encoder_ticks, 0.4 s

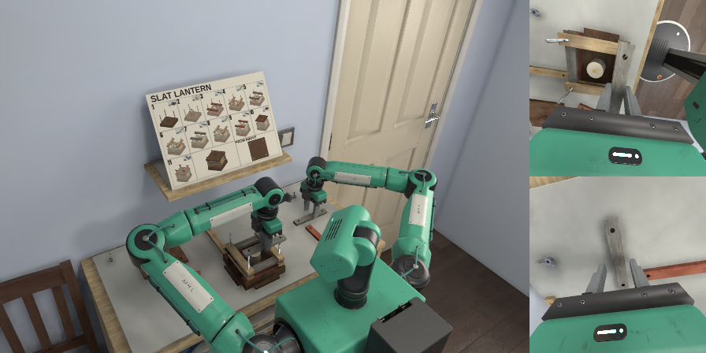R joints 106 55 -104 100 -81 88 -46, 590 -328 47, 0 0 -100, -100 0 0, 44. L joints 110 21 -82 112 113 -96 4, 424 4 173, 0 0 -100, -100 1 0, 23. Torso joints 532. Base. Camera -385 572 1139, 67 -46 -58, -54 -84 4
3258,2679,866,3191,1124,3046,1521,44,3297,2282,1111,3325,3331,953,2091,23,532,0,0,2048

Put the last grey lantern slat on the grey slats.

3258,2679,866,3192,1124,3046,1521,44,3289,2282,1106,3331,3320,959,2094,0,532,0,0,2048
